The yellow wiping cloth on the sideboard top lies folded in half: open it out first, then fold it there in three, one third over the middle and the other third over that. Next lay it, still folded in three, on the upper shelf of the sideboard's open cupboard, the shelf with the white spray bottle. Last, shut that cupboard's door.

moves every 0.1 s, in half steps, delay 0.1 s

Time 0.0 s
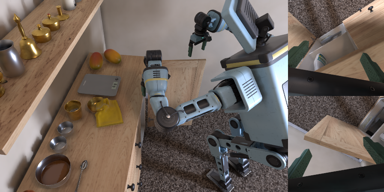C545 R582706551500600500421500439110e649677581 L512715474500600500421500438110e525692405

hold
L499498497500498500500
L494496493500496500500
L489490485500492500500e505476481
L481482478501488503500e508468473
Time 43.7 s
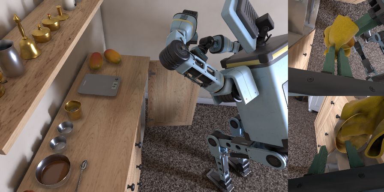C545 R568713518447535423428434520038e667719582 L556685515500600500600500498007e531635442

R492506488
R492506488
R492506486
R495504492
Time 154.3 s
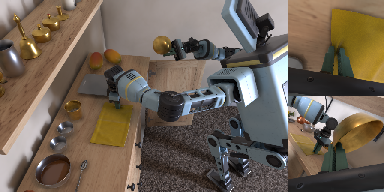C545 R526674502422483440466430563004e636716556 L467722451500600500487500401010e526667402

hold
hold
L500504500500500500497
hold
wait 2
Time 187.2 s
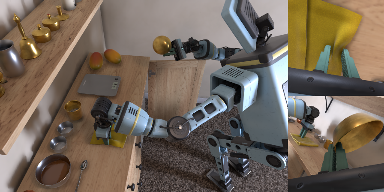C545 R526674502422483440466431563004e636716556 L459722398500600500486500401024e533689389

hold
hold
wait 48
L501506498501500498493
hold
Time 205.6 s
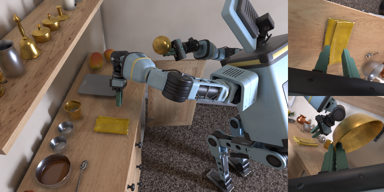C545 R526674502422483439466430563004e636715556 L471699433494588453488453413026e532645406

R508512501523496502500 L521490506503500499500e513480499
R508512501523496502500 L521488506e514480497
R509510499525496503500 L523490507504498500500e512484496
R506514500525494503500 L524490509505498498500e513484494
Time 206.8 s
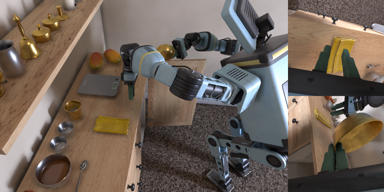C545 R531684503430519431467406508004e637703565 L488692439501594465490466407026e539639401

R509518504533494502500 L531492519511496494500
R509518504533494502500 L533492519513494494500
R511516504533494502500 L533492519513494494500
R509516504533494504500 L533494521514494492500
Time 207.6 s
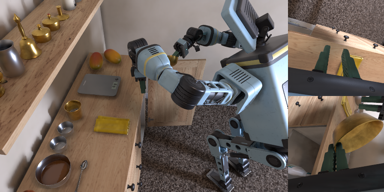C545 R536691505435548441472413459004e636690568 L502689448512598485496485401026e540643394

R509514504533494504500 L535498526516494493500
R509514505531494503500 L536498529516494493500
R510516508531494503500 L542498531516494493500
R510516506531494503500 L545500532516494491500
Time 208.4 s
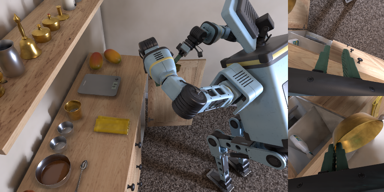C545 R539698507437569464481441421004e636679569 L520688462523597508505508400026e541649389

R509512505527496502500 L544498536516494493500
R507510505526496504500 L545498534516496493500
R506508507525496503500 L543498534514496492500
R507508505523494502500 L541498533513494494500
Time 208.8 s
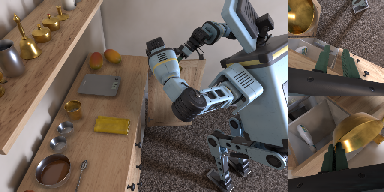C545 R541700508437573475485456412004e636675568 L529688469526595519509517402026e541651388

R507510505521496502500 L535498531513494494500
R507508505521496502500 L532498527513496494500
R503504503513498501500 L529498524511496494500
R501502503504500500500 L524498520510496495500
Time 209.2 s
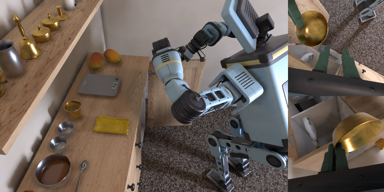C545 R542702509436576486489473404004e635671567 L538688476530591530514527405026e540654387

L520498516510496495500
L516500515508498495500
L513504511508498497500
L511508511508496497500
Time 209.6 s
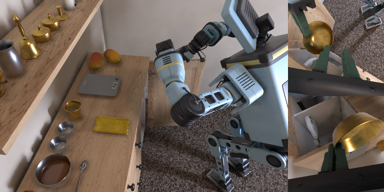C545 R542702510436576487488474404004e635671567 L542687480532588536517532407026e540656386

L511510511506498496500
L509514510505498498500
L507518509504498500500
L504516506504498500500
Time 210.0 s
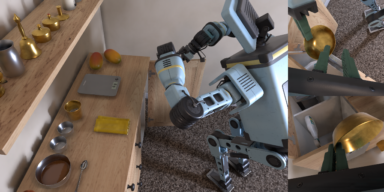C545 R542702510436576487488473404004e635671567 L544690482533585541520536409026e539659385

L502518505
L500518504501500498500
L501514503
L499504502
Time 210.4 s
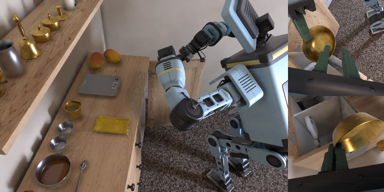C545 R542702510436576487488473404004e635671567 L545694483534584542521537410026e539661385

hold
hold
L501504503
L502508505
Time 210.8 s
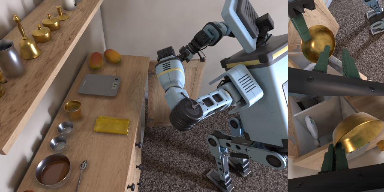C545 R542702510436576487488473404004e635671567 L545694484534584542521537410026e539661385

L506514507
L507518509
L508522512499500497500
L510526512
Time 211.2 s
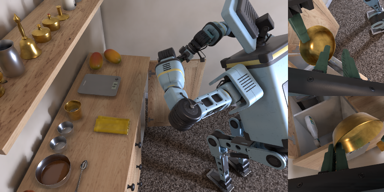C545 R542702510436576487488473404004e635671567 L546698485534584542521537409026e537663387

L508526512
L506520511500502500500e490508509
L505514510
L504510506
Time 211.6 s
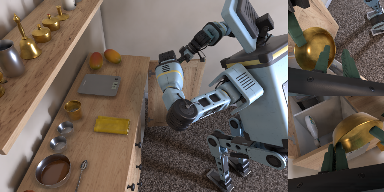C545 R542702510436576487488473404004e635670567 L548703488535584542520536409026e535665389

L503504503
hold
L500500500
hold
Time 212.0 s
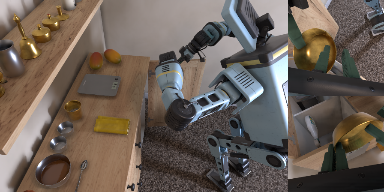C545 R542702510436576487488473404004e635670567 L548704489535584542520536409026e534665389

L500500500500500500474
hold
hold
hold
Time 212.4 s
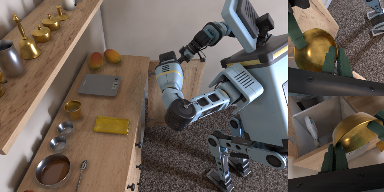C545 R543702509436576486488473404004e635671567 L548704489535584542521536409007e534665389

hold
hold
hold
hold
R497502503500498500521
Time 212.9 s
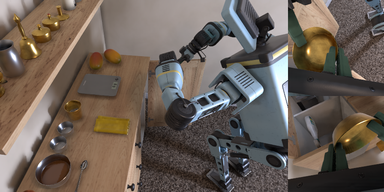C545 R543702509437576487488473404003e635670567 L547704489534584542522536409005e535665389

hold
hold
hold
hold
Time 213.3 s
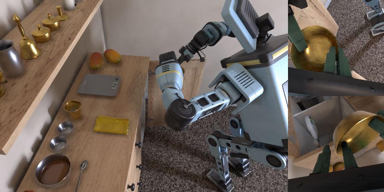C545 R542702510437576486489473404024e635671567 L548704488535584541520536409004e534665389

hold
R503496499
R508492501
R514484503
R522474504
R528468504
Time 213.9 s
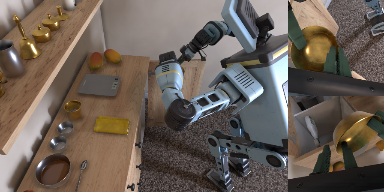C545 R544700510437576486489473404024e636670568 L548704489535584541520536409004e534665389

R532464506
R531462508
R532466506
R526472504
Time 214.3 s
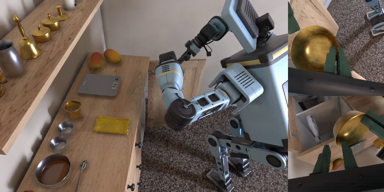C545 R551692511436576486489473404024e641664572 L548704488535584541520536409004e534665389

R518480505
R507488503
R502496501
hold
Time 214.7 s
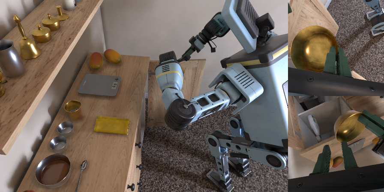C545 R555688512437576486489473404024e643663573 L548704489535584541520536409004e534665389

hold
L485496488
L468494477500498500500
L460492472500496500500
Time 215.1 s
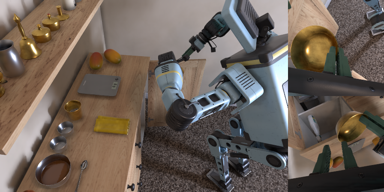C545 R555688512437576486489473404024e643663573 L545703486535584542521536409004e536664387

L460492472498496499500
L457492473498496499500
L455494472500494500500
L454494469501492498500
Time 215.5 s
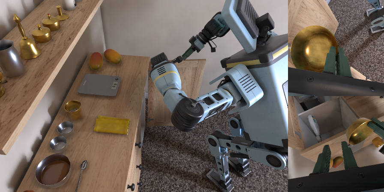C545 R555688512437576486489473404024e643663573 L535701480534584543525536410004e541659383

L455494468500492500500
L449496470498490499500
L447496471498488499500
L445498470499488497500
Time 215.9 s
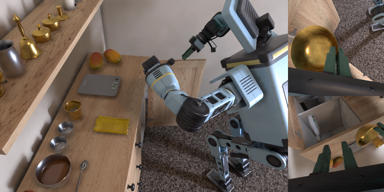C545 R555688512437576486489473404024e643663573 L526700474532584544531535412004e544656382

L444498468500488500500
L442500467500486500500
L442500467498486499500
L436500467499486497500
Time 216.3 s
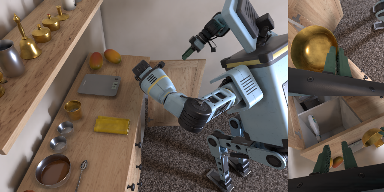C545 R555688512437576486489473404024e643663573 L512700466528584547541534415004e545655380

L431502467499484497500
L427506468499484497500
L425506467498484499500
L422508468498482499500
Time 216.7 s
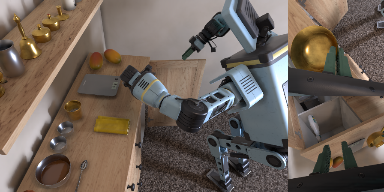C545 R555688512437576486489473404024e643663573 L498701460525583549550533420004e543657382

L422508470498482499500
L421508472498484499500
L425508473498484499500
L438508478500486500500
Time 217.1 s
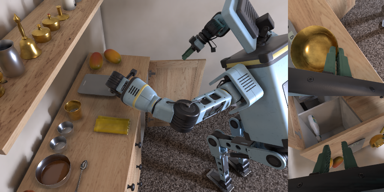C545 R555688512437576486489473404024e643663573 L479703452519584551561531427004e536665387

L453506484500488500500
L459506489500490500500e479538520
L464506488498490499500e484524520
L468508488498490499500e490500515
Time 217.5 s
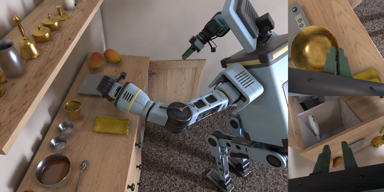C545 R554688512437576486489473404024e643663573 L470704449515584553567530432004e532673391

L473506492500492500500e495478513
L472502494500492500500
L469504492500490500500
L462508492500488500500
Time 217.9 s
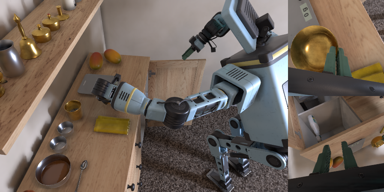C545 R555688512437576486489473404024e643663573 L464706447512584553572529437004e530667395

L461512491500486500500
L461514491498486499500
L464514493498488499500
L468514494500488500500
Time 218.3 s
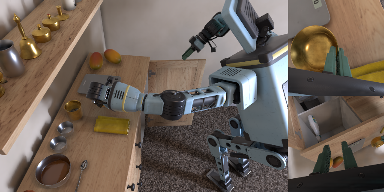C545 R555688512437576486489473404024e643663573 L455709445508584553578528444004e527663403

L474514494500490500500
L482514497501490498500
L488514498498492499500
L492512499500496500500e497512501
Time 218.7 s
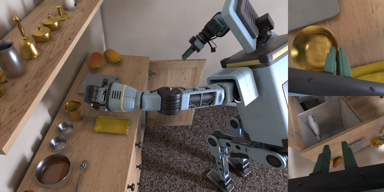C545 R555688512437576486489473404024e643663573 L451712444505584554582527450004e525664406

L496512500500498500500e498514499
L499514497e499512497
L499512497e499510497
L500508500
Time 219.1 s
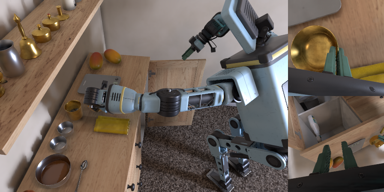C545 R555688512437576486489473404024e643663573 L450715444504584553583527450004e525667406

L500506500
hold
L500502500
L500500500
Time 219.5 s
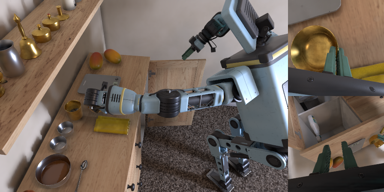C545 R555688512437576486489473404024e643663573 L450716444504584554583527450004e525667406

hold
L500500500
L500504500
L498508499
L498508499
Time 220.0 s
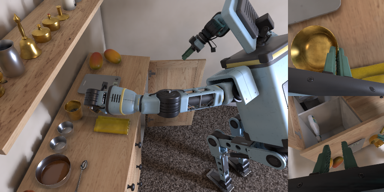C545 R555688512437576486489473404024e643663573 L450716444504584554582527450004e524668406

L500506500
L500506500
R500500500
L497506501
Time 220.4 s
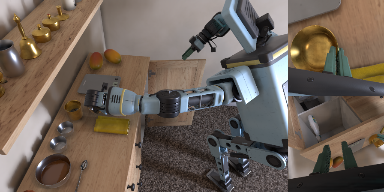C545 R555688512437576486489473404024e643663573 L450717444504584554582528451004e524668406

hold
hold
hold
L501504498500500500518
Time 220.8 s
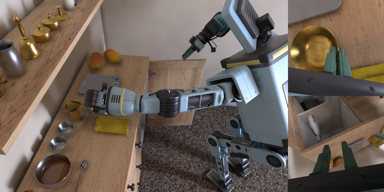C545 R555688512437576486489473404024e643663573 L450717444504584554582528450004e524668407

L503502499
L502500501
hold
hold
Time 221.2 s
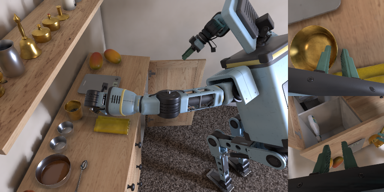C545 R555688512437576486489473404024e643663573 L450717444504584554582528450022e525668406

L501498498
L500494496
L499490491
L501482487
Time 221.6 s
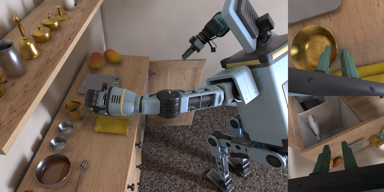C545 R555688512437576486489473404024e643663573 L450716443504584554582528450022e525668406

L500476483
L499468480
L498462478
L496462477
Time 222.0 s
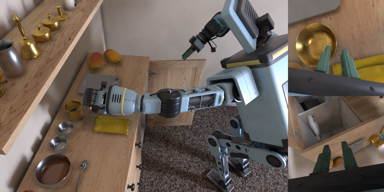C545 R555688512437576486489473404024e643663573 L450709439504584554582528451022e525666406

L496470481
L498480489
L498486493
L500492496
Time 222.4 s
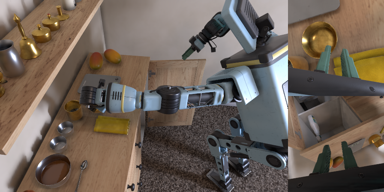C545 R555688512437576486489473404024e643663573 L450704436504584554582528451022e524664409

hold
hold
L503502499496498499518
L504502495494496500500
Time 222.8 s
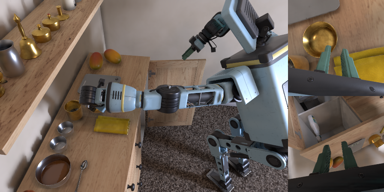C545 R555688512437576486489473404024e643663573 L450704436504585553583527451031e524664409

L505502491490492498500
L508504486486488497500
L510506480480484497500
L511508476477480498500
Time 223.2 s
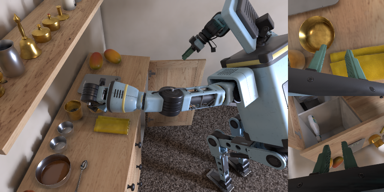C545 R555688512437576486489473404024e643663573 L451704433502589546586522454040e526663405

L513510473474478496500
L515514472472478496500
L515516472472478496500
L517518472472478496500e510494485
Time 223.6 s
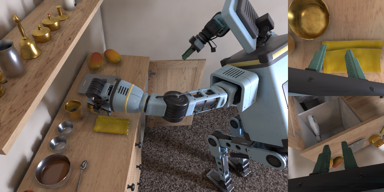C545 R555688512437576486489473404024e643663573 L454707427498597525594510468040e530664397

L516522474472478496500
L514522475476480495500
L513522477480482497500
L509518482482486497500
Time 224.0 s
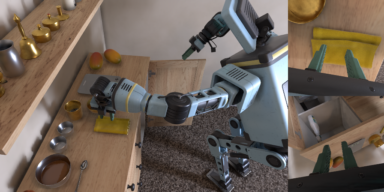C545 R555688512437576486489473404024e643663573 L457712422499600508598503480040e531662395

L507512488488490498500
L505508493493494497500
L503514497496498499500
L500520500
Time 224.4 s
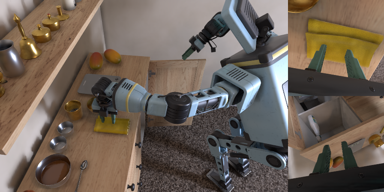C545 R555688512437576486489473404024e643663573 L459715419500600500599500487040e532662395

L500522500
L500518500
L500514500
L500512500
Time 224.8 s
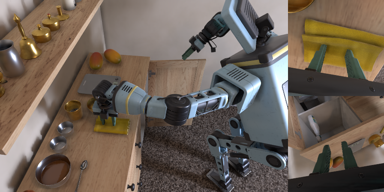C545 R555688512437576486489473404024e643663573 L459719419500600500599500486040e531664394

L500508500
L502506501
hold
hold
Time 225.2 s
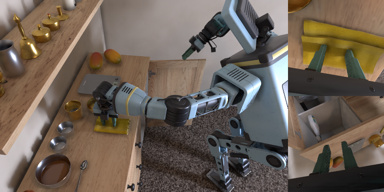C545 R555688512437576486489473404024e643663573 L459720420500600500599500486040e531665394

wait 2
L500504500
L503502497500502500500
L508502495500504500500
L512502492500508500500
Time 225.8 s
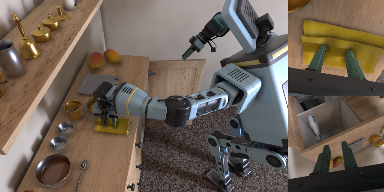C545 R555688512437576486489473404024e643663573 L460720419500600500599500485040e532665393

L515500489500510500500
L520500488500510500500
L522502487500510500500
L520502486501510498500
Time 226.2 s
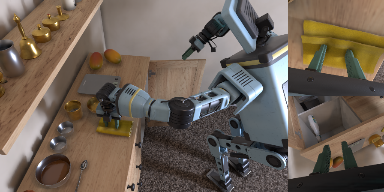C545 R555688512437576486489473404024e643663573 L463720417499600500598501478040e535663390

L518500488501510498500
L514502491498508499500
L513502494498506499500
L508502497
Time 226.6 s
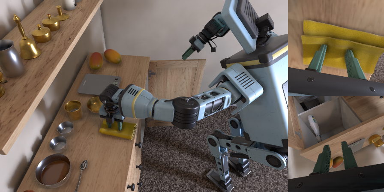C545 R555688512437576486489473404024e643663573 L466720415500600500596500472040e538660387

hold
hold
hold
L505502498500502500500
L508502495500506500500
